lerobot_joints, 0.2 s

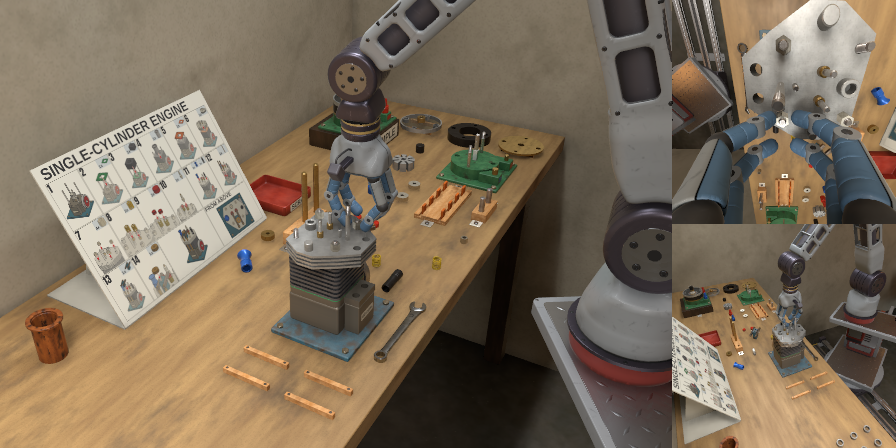R joints 28 14 122 -5 44 6, 659 -218 188, -3 -6 -100, 86 -51 0, 15, tips 18 -15 146, 18 16 147, -18 15 146, -18 -15 146. Torso joints 399. Base. Camera 755 753 761, -5 -85 -52, -100 6 0
{"j1.pos": 28.2, "j2.pos": 13.9, "j3.pos": 121.9, "j4.pos": -5.2, "j5.pos": 44.4, "j6.pos": 6.2, "grip.pos": 12, "thumb_x.pos": 18.2, "thumb_y.pos": -15.2, "thumb_z.pos": 146.5, "index_x.pos": 18.4, "index_y.pos": 16.1, "index_z.pos": 146.6, "middle_x.pos": -18.4, "middle_y.pos": 14.5, "middle_z.pos": 146.2, "ring_x.pos": -18.4, "ring_y.pos": -15.2, "ring_z.pos": 146.1, "t1.pos": 398.8, "forward.pos": 0.0, "left.pos": 0.0, "turn_left.pos": 0.0}

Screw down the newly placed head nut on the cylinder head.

{"j1.pos": 29.3, "j2.pos": 13.5, "j3.pos": 122.6, "j4.pos": -2.3, "j5.pos": 44.0, "j6.pos": 17.1, "grip.pos": 8, "thumb_x.pos": 18.2, "thumb_y.pos": -13.2, "thumb_z.pos": 145.4, "index_x.pos": 18.4, "index_y.pos": 12.1, "index_z.pos": 145.6, "middle_x.pos": -18.4, "middle_y.pos": 11.5, "middle_z.pos": 145.2, "ring_x.pos": -18.4, "ring_y.pos": -12.2, "ring_z.pos": 145.2, "t1.pos": 398.8, "forward.pos": 0.0, "left.pos": 0.0, "turn_left.pos": 0.0}
